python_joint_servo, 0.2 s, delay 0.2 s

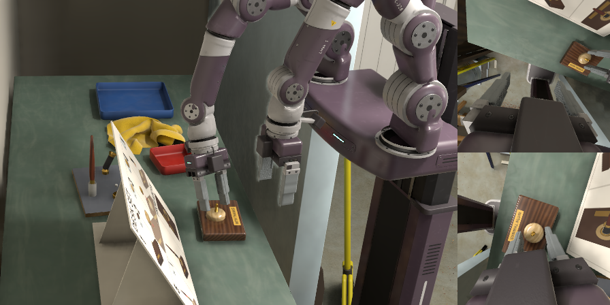R joints -10 36 46 82 55 30 -147, 394 -35 909, -11 39 -91, 97 26 0, 46. L joints -3 16 12 128 0 24 3, 352 173 1068, 0 0 -100, 0 -100 0, 94. Torso joints 825. Base. Camera 1005 1367 1847, -37 -81 -46, -92 37 8
right.servo_j([-0.182, 0.632, 0.798, 1.437, 0.968, 0.518, -2.559])
right.gripper.move(0.046)
left.servo_j([-0.056, 0.276, 0.217, 2.230, -0.002, 0.420, 0.058])
left.gripper.move(0.094)
torso.move(0.825)
base.move(0.000, 0.000, 0.000)

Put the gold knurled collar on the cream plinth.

right.servo_j([-0.078, 0.649, 0.664, 1.456, 0.663, 0.534, -2.391])
right.gripper.move(0.045)
left.servo_j([-0.057, 0.277, 0.216, 2.228, -0.002, 0.421, 0.059])
